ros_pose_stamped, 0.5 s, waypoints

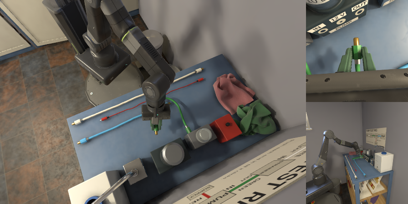R 637 -184 80, 29 -31 -91, -73 -68 0, 20. Base. Camera 727 -316 785, -23 28 -93, 77 64 0
pose: {position: {x: 0.6367, y: -0.1837, z: 0.0804}, orientation: {x: 0.896, y: -0.388, z: 0.199, w: 0.088}}
gripper: {position: 0.0198}
base: {forward: 0.0000, left: 0.0000, turn_left: 0.000}

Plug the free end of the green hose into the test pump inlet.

pose: {position: {x: 0.6895, y: -0.1530, z: 0.0597}, orientation: {x: 0.948, y: -0.234, z: 0.212, w: 0.051}}
gripper: {position: 0.0000}
base: {forward: 0.0001, left: 0.0000, turn_left: 0.000}
